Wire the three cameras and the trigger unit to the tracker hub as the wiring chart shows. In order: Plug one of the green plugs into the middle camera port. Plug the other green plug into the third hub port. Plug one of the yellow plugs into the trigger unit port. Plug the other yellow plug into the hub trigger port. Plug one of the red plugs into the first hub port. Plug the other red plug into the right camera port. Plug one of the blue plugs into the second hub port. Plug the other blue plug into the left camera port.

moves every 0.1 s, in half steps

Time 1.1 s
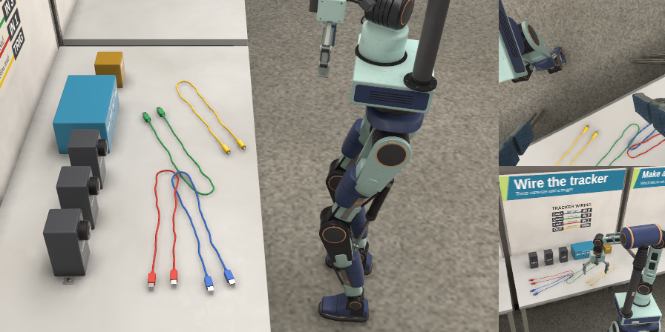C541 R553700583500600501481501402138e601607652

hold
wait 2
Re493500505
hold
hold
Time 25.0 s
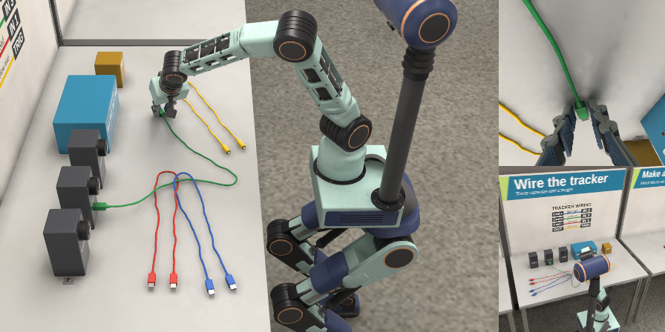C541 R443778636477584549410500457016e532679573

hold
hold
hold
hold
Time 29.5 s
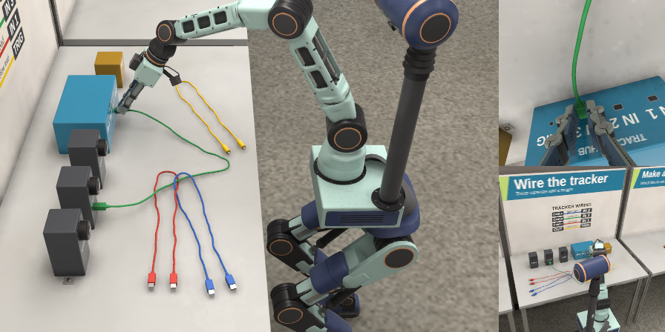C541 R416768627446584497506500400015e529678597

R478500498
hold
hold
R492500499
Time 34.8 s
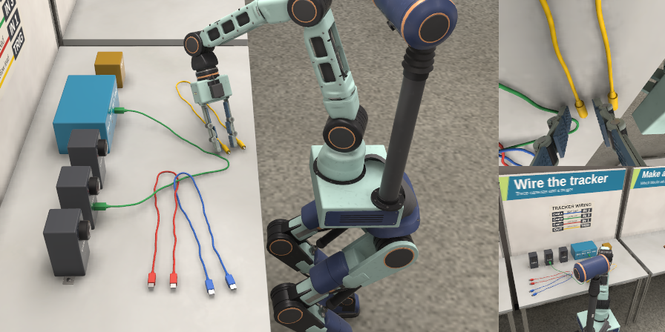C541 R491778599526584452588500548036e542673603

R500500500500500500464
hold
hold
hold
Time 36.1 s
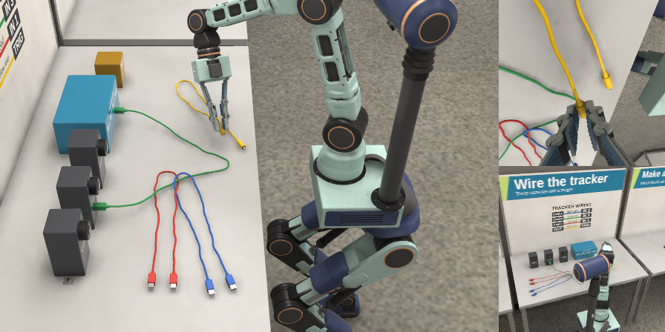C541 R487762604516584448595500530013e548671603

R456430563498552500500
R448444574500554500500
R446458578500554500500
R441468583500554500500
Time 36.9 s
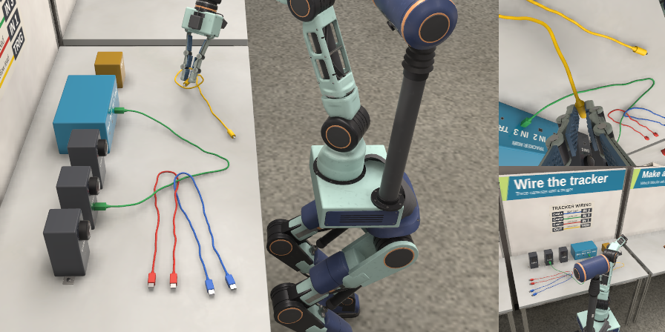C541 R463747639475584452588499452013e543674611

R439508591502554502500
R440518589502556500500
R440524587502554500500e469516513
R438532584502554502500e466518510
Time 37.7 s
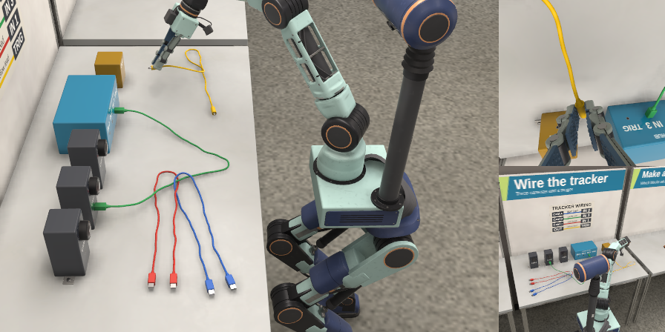C541 R437759673449584483530498405013e528683619

R444540539502540502500
R455532525502532500500
R468522510502520500500
R481516505502510500500
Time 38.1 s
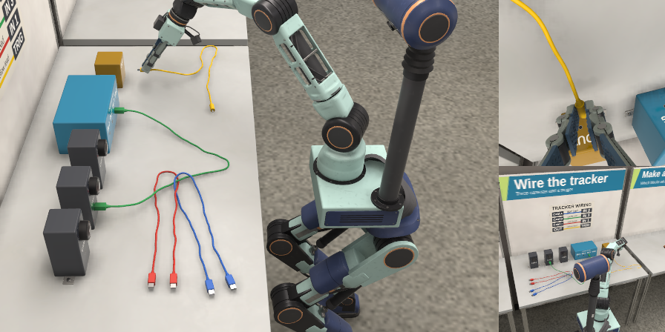C541 R427766679446584496506499400013e522687618

R487512502
R492506501
R494504499
hold
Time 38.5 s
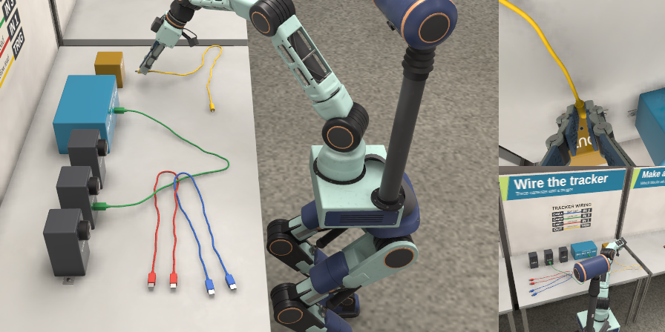C541 R425768679446584497506499400013e520688618

hold
hold
R491498505
R480496509
R474498512
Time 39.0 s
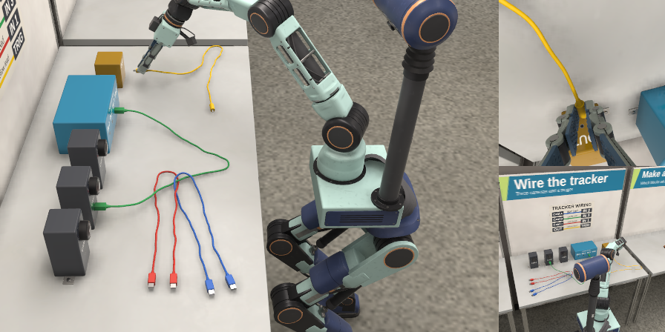C541 R423767680446584496506499400013e519690619

R474496512
R476500510
R479504506
R484504501
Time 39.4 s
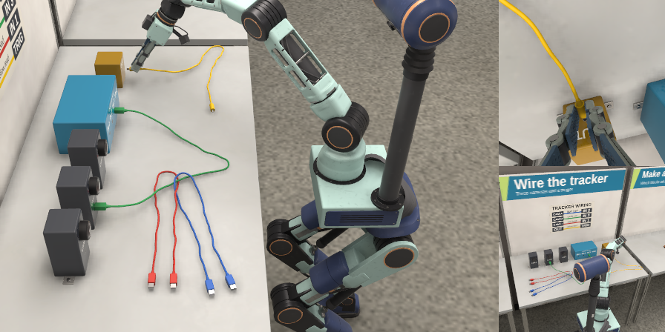C541 R418768682447584496506499400013e515694622

R488504500
R488504500
R488504500
R486502500
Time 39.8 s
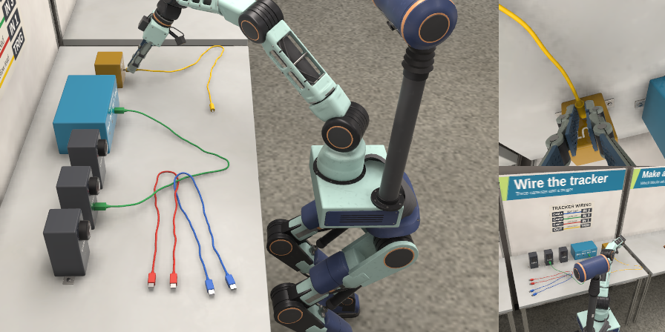C541 R415768683447584497505500400013e513696623

R484500497
R486500498
hold
hold
R488500498
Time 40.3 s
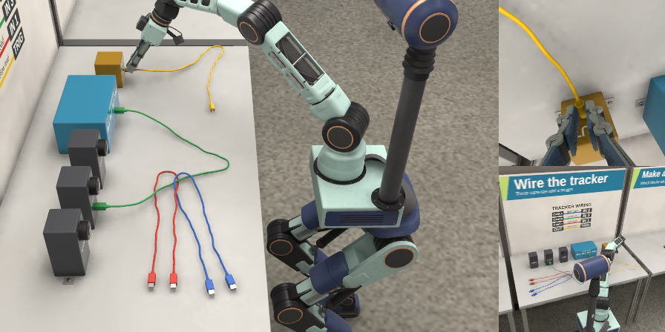C541 R414768683447585497506499400013e512697623

R484500499
R478500498
R472500497
R474500497
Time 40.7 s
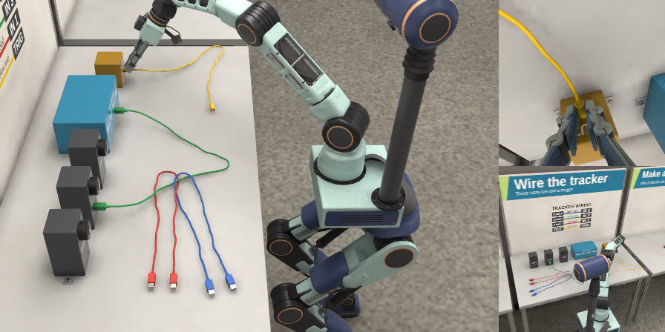C541 R413768683448585496506499400013e511699624

hold
hold
R492500499
R504500499
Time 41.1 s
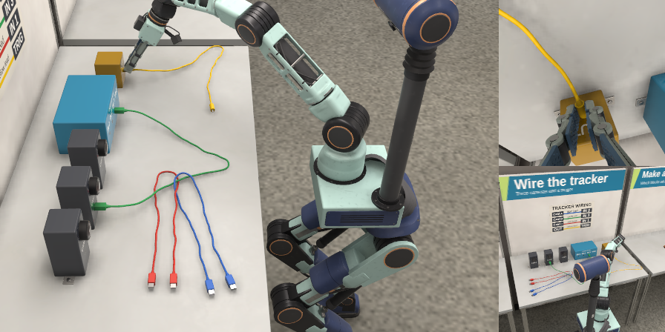C541 R413768683448585496506499400013e511699624

R506500499
hold
hold
R502498500500500500523
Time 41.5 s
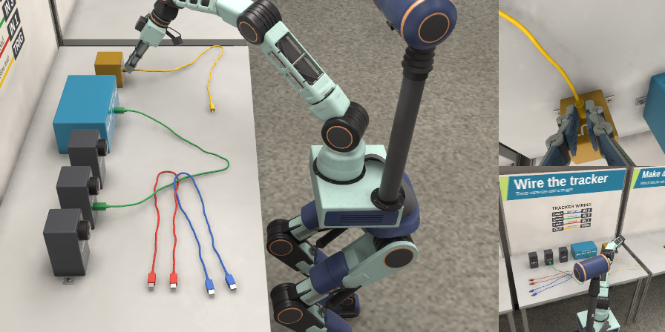C541 R413769682446584497505500400013e512697623

R500498500
hold
hold
hold
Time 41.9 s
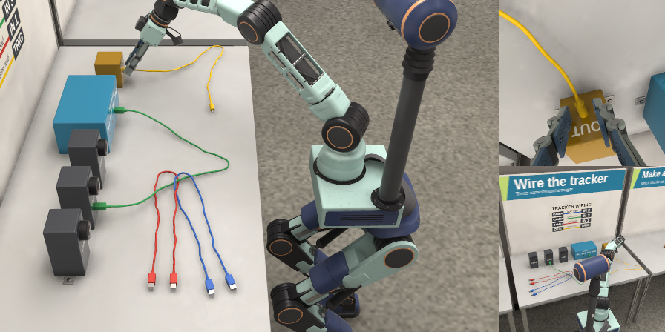C541 R413768682446584497505500400036e512697623

R516486499
R533472498500494500500
R554460493500474500500
R567462488500452498500
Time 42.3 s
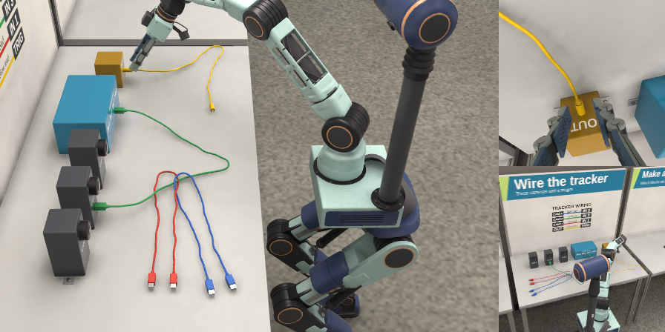C541 R420763682446584493514500401036e517693623

R577468477500440498500e529490530
R583476470498434500500e523496529
R581486466498434500500
R581494466498434500500
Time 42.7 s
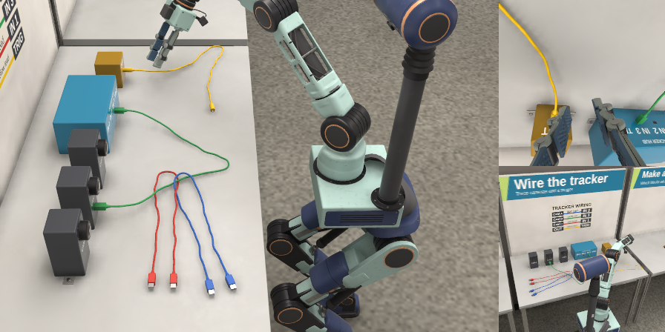C541 R437758676455584470556500417036e523690629

R584500460498434498500
R583506458498434498500
R583510456500432498500
R581514457500434498500
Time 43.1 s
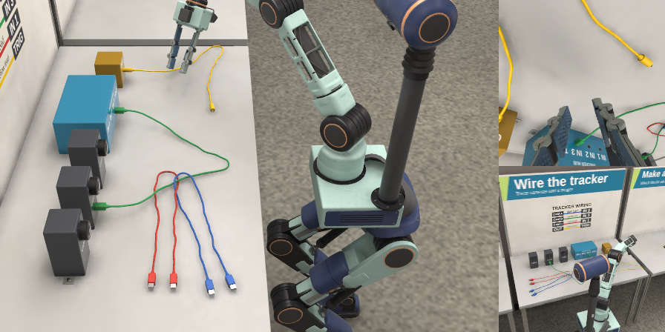C541 R453758668472584454586500448036e527690632

R581514457498434498500
R579518457498434498500
R570520462498442498500
R559520466498450498500
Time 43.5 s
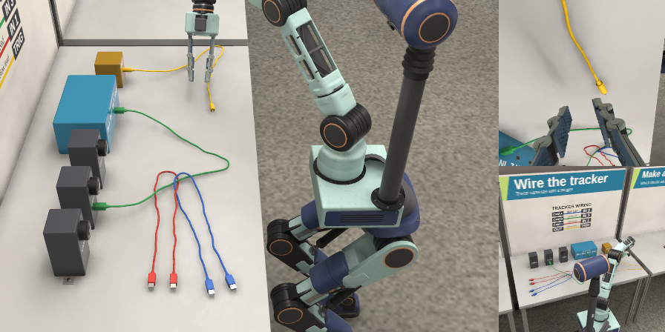C541 R471762658499584446600500498036e528688630

R541518473500462498500
R526516480500474500500
R514514488
R507512493500496498500
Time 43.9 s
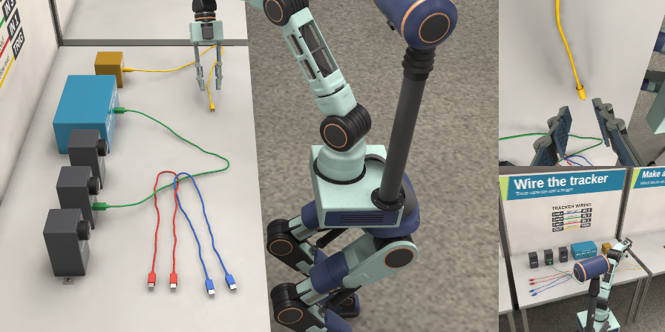C541 R478765654509584446598501518036e529686628

R503508494
R501504496
hold
hold
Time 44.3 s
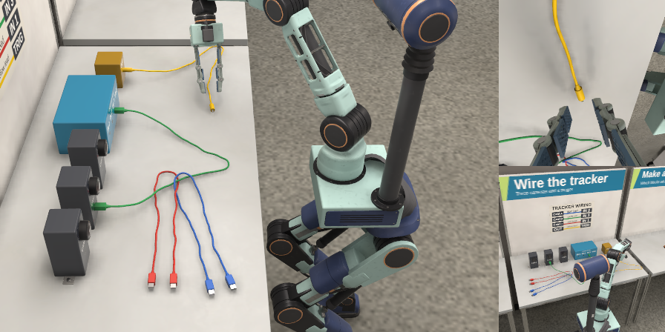C541 R478766653510584447598500519036e529686628

R501516492
R505532485
R503540482500502500500
R502540488
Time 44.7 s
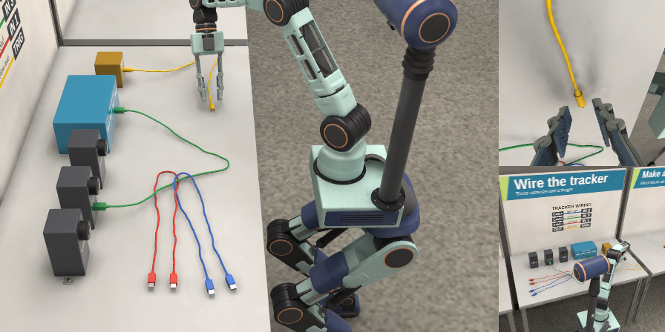C541 R479773650510584446598500518036e529686627

R501534494
R500522498
R500512500
R502508500
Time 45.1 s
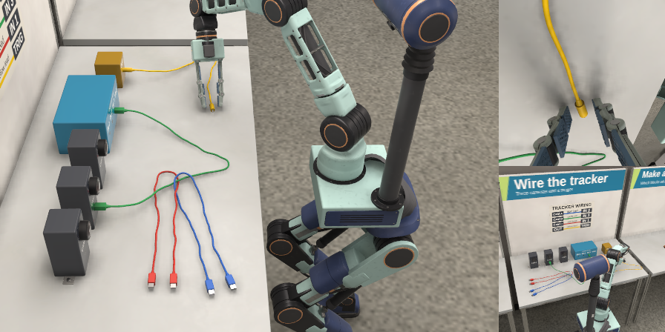C541 R479778649510584446598500518036e528686627

hold
R500500500
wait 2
R500500500500500500464
hold
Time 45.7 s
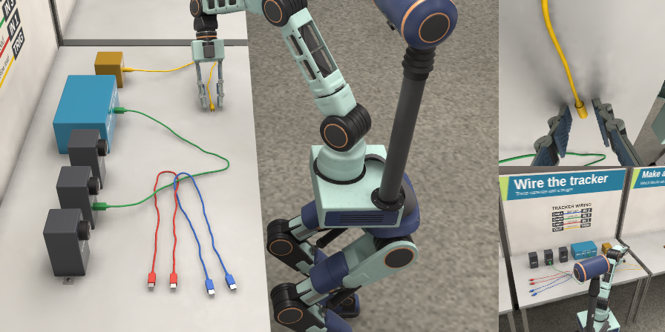C541 R479778649510584446598500518031e528686627

hold
hold
hold
hold
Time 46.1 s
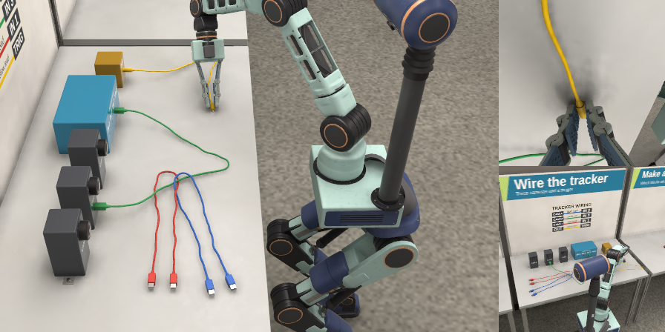C541 R479778649510584446598500518013e528686627

hold
hold
R498480500
R494458499498506500500e506492489
R485442495498528500500e518482481
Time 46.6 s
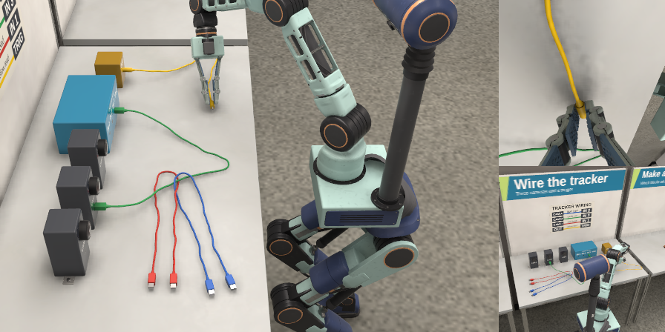C541 R479773649509584446599500516013e529686626

R472436489498548500500
R456444484500558502500
R442456482500564502500
R435472478498564500500
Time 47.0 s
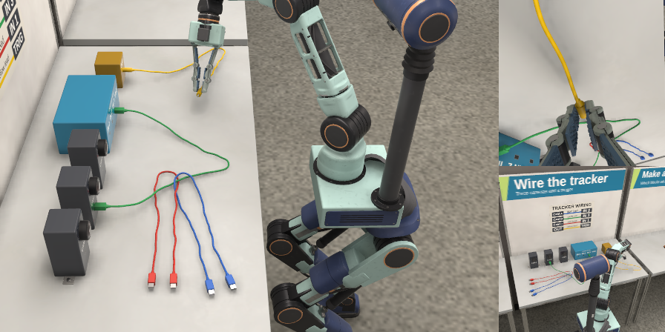C541 R469762646486584447597500475013e535680620

R431484478498564500500
R429496477500564502500
R429500477500564502500
R429504479500564502500
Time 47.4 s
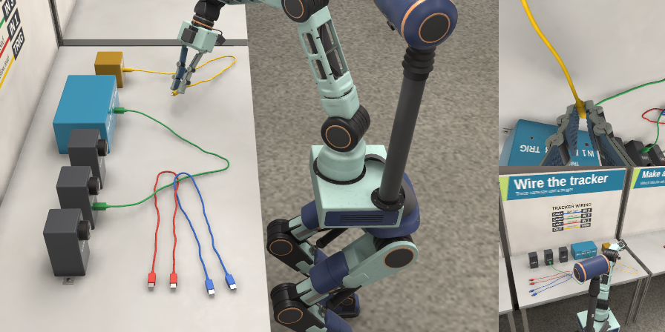C541 R456760642466583456578499437013e540675612

R428510483500564502500
R427516485500564502500
R429520487502564502500
R440520493502556502500
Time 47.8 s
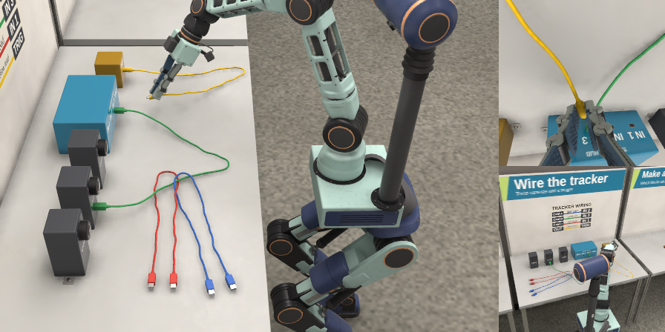C541 R438763638448583480535499406013e542673605

R448520497502548502500
R461518501502534500500
R474516499500524500500
R486510501500512500500
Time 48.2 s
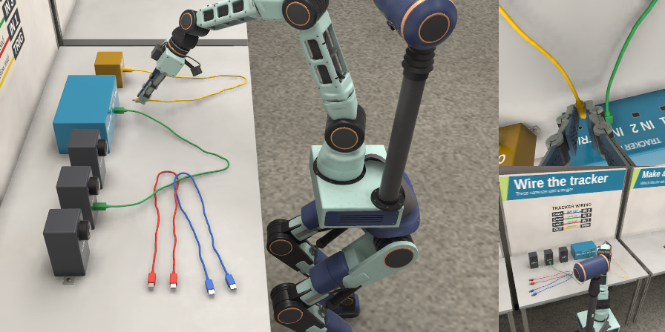C541 R429767638444583496507499400013e539674601

R489510502
R492506501
R494504499
hold
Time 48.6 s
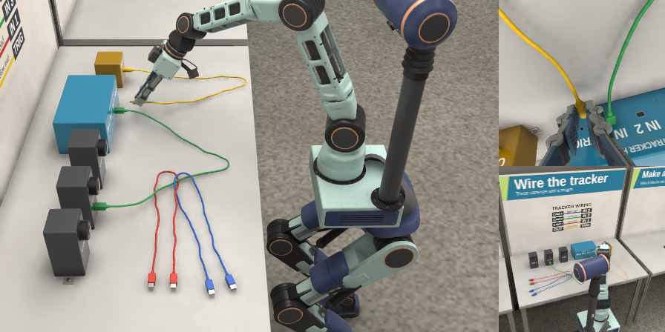C541 R428769638444583496506500400013e537675601

hold
hold
R489498504
R478494508500502500500
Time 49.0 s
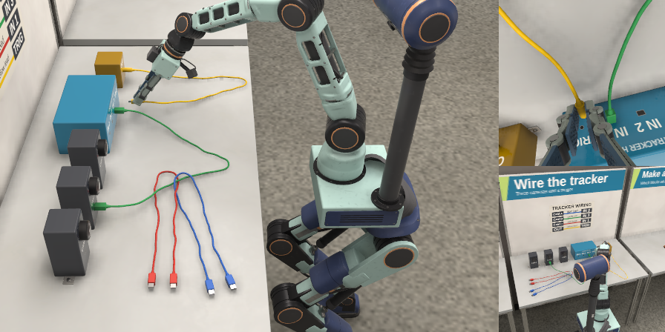C541 R426768638444583497505500400013e536675601

R471494513
R472494511
R476500510
R481504507
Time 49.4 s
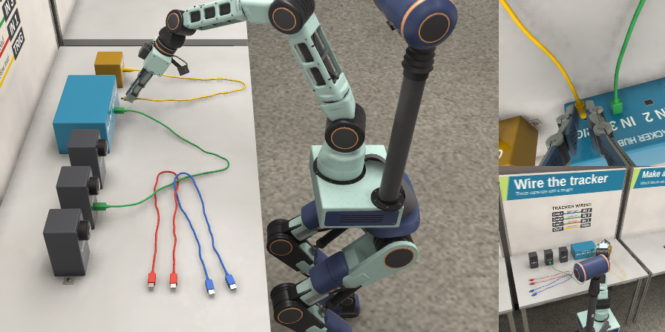C541 R420768641444583497505500400013e531678602

R485506503
R486504500
R488504498502502500500
R488504498
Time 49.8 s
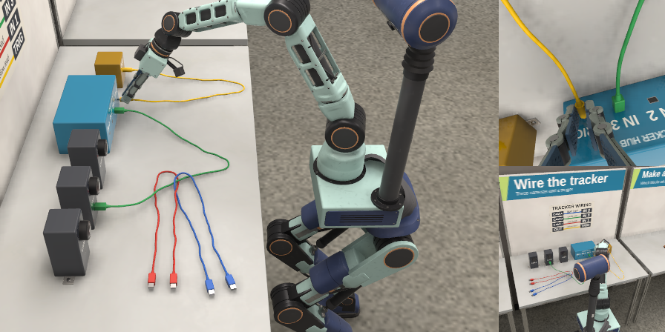C541 R417769641444583498504500400013e528679603

R486500500
R482500501
R486500501500500502500
R488500500
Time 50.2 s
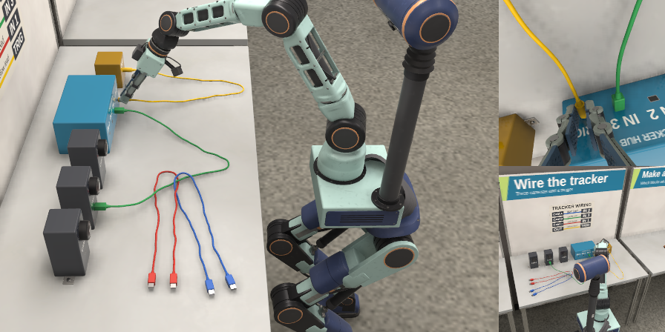C541 R416769641445583497505500400013e527680603

hold
hold
R486500501
R482500501
R476500500
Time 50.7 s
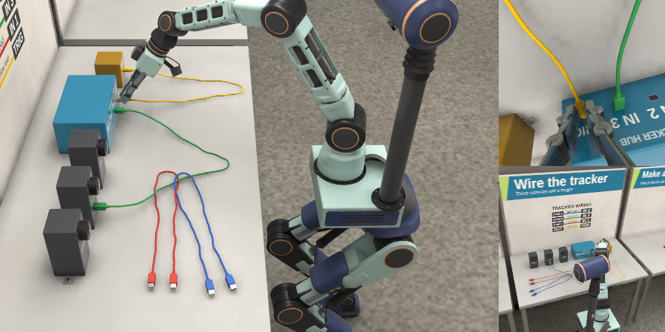C541 R415769641445583497505500400013e526680603

R472500499
R474500499
hold
hold
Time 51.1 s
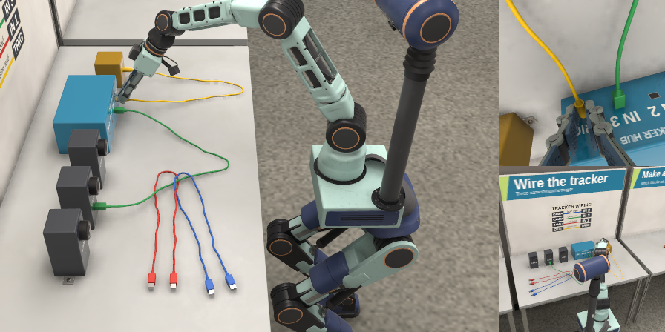C541 R414769641446584497505499400013e525681603

hold
R492500501
R502500500
R504500501
hold
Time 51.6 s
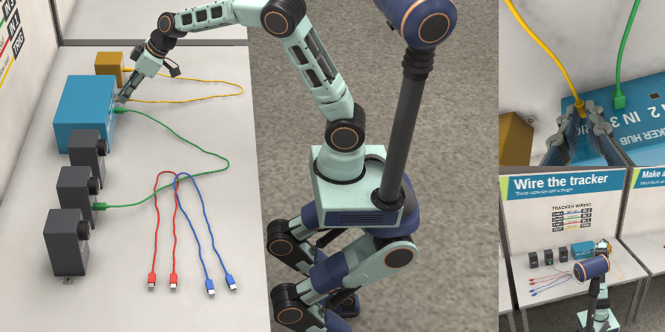C541 R415769641444583498504500400013e526680603

hold
R500498500500500500523
hold
hold
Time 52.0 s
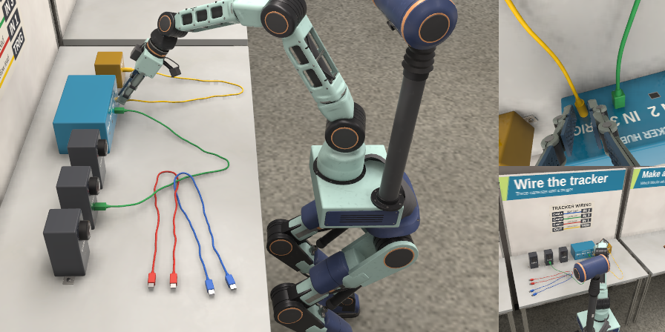C541 R415769641444583498504500400028e526680603

R500500500
hold
hold
R513488496
